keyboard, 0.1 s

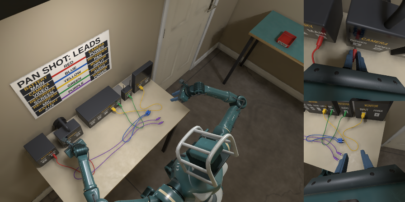R 263 1157 800, -59 79 18, 29 0 96, 38. L -352 1265 475, -45 79 42, 68 0 74, 11. Base. Camera 1316, 9 83 55, 99 -10 0

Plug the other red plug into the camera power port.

L> w1 x11
